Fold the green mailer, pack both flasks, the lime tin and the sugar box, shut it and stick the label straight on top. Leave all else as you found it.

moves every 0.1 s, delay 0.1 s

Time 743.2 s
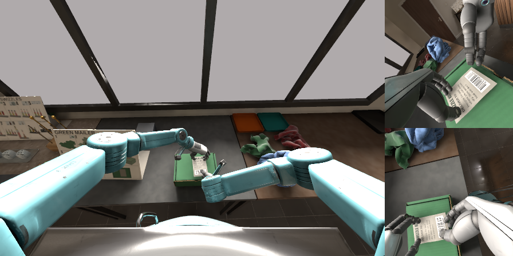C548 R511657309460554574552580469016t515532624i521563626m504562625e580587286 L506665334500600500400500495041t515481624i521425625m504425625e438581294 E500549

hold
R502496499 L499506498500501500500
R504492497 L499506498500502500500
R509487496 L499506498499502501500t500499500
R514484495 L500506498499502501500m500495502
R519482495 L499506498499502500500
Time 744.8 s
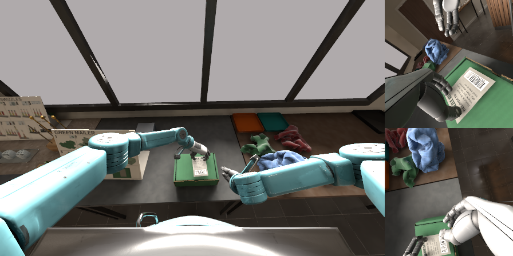C548 R533640305460554574551580469016t515532624i521563626m504562625e603574281 L507665334500600501400500501041t515481625i521425625m504425625e439581294 E500549

R504499501t500492500i500507500m500507500 L499503499499500500500t498502500e501498501
R509497500t500487500i500512500m500513500 L499499499499498500500
R514495501t500483500i500516500m500516500 L499495498500497500500
R517494501t500482500i500518500m500517500 L500490495500496500500t501500500
R517494502t500481500i500518500m500518500 L500491489m500503499
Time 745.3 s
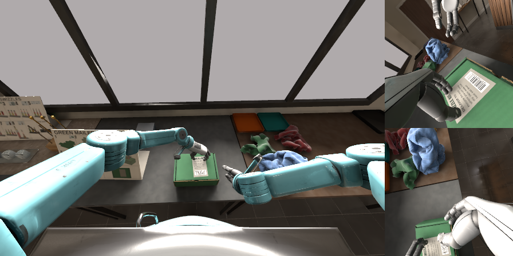C548 R536639305460554574552580469039t515520624i521574626m504574625e606572279 L506664333500600500400500498045t514482625i521425625m505420627e437579294 E500549

R516495503t500483500i500516500m500517500 L502494482m500505499
R516495503m500511500 L502500480m499505499
R517494502 L501504483m499502499
R516494502 L500507489m500501499
R514495502 L501508495
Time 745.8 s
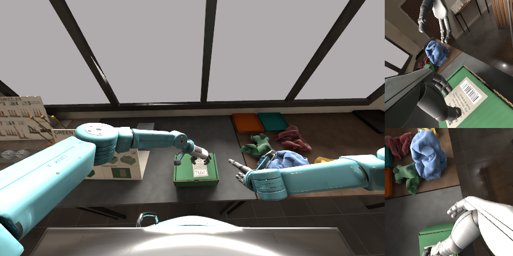C548 R546635306460554574551580469082t515498624i521595626m504595625e615565273 L507663325500600500400500496042t515482625i521425625m504425626e431575296 E500549

R511497502 L501508498
R510498502 L500507499
R506499501 L499505500
L499505500
R500500500
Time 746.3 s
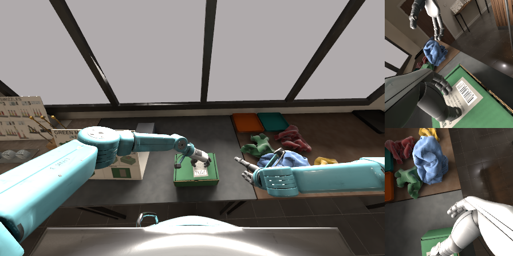C548 R550634307460554574551580469083t515498624i521595626m504596625e618562270 L507666324500600500400500496042t515482625i521425625m504425625e432577295 E500549

L499505499
hold
Lt500499499m499499500
hold
Lm499499501
Li500499501
L499502500t501494500i500502500m500500501
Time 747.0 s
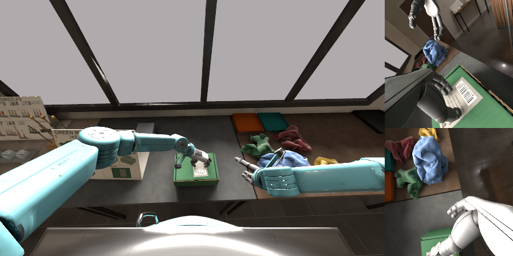C548 R551634307460554574552580469083t515498624i521595626m504596625e619562270 L507666324500600500400500496043t515483624i521425625m504425625e432578295 E500549

L499498500t501490499i500505500m500502500
L499495498t501489499i500507499m500503500
L500491494t500503501i500498500m500499500
L501493487e497485508
L501497482e497487506
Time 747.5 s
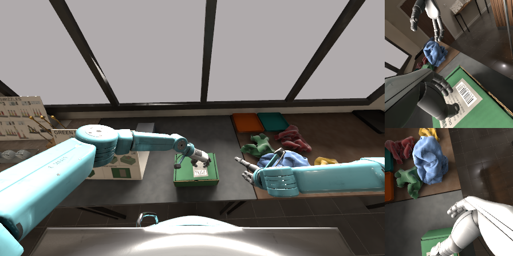C548 R550634307460554574551580469083t515498624i521595626m504596625e618562270 L507664323500600500400500496030t516474623i521430625m504427625e431575296 E500549

L501501481e496496502
L501503482e495503498
L501506487
L501506493e499508496
L501506497
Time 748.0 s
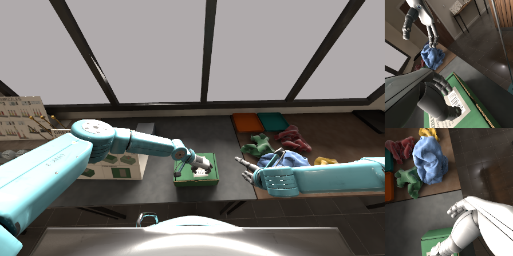C548 R551634307460554574552580469083t515498624i521595626m504596625e619562270 L508665314500600500400500496041t515481625i521425625m504425625e429574297 E500549

L500506500
L500506501
L499506500
L499507499
Lt498500499
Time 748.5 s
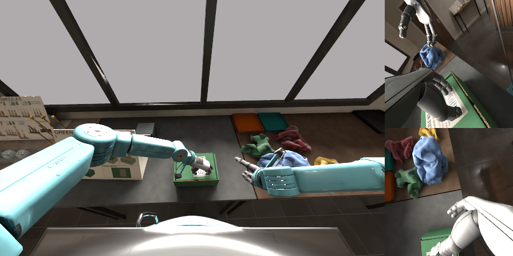C548 R551634307460554574552580469083t515498624i521595626m504596625e619562270 L508666314500600500400500496042t516482625i521425625m504425625e430576296 E500549

Lt498499500
Lt498499500m501499501
hold
Lt498498500
Lt497498500
L498504499t497504500i500495500m500492501
L498496499t497511500i500489500m500485501
L498486500t496519499i500484500m500480501
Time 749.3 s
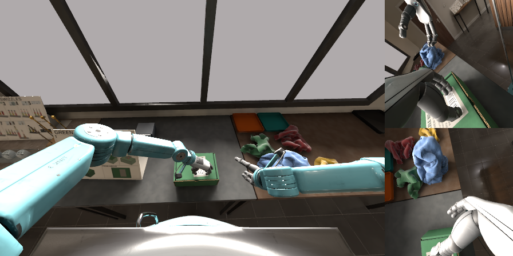C548 R550634307460554574551580469083t515498624i521595626m504596625e618562270 L508666314500600500400500496045t515483624i521423625m504424625e429575297 E500549

L498477500t499519499i500484500m500479499
L494473500t501511500m500490499
L488471503m500497499
L482470504m500502500
L474470503e471475501
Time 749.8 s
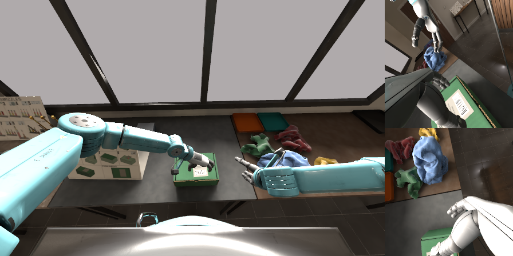C548 R550634307460554574551580469083t515498624i521595626m504596625e618562270 L505655314500600500400500496084t514503624i521405625m504402625e423567299 E500549

L467471502
L463473502
L462476502
L463480503
L466485503
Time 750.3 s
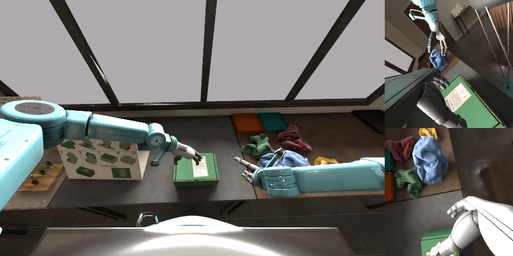C548 R551634307460554574551580469083t515498624i521595626m504596625e619562270 L488640315500600501400500496084t514503624i521405625m504404625e405556296 E500549

L470489502e476490488
L476492501
L482494500
L488497499
L494499499
